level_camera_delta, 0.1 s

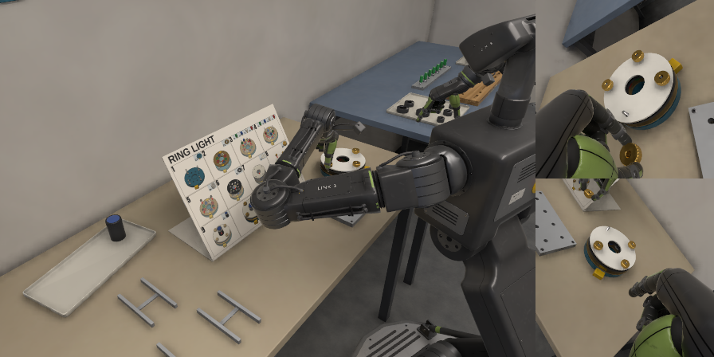R 526 574 1179, -1 100 -1, -98 -1 21, 72, tips 15 -12 123, 15 105 124, 7 44 75, -10 40 67, -21 39 59. L 174 661 1080, 0 100 0, -29 0 -96, 10, tips 15 -29 124, 15 -64 126, 7 -44 64, -10 -42 57, -22 -41 52. Base. Camera 1614, -1 55 83, 100 2 0

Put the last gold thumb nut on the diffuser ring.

R500500500500500500501t501500500i500500501m500500500r500500500l500500500 L507500540501496501490t500493498i501507498m500500500r500500500l500500500 B500500500
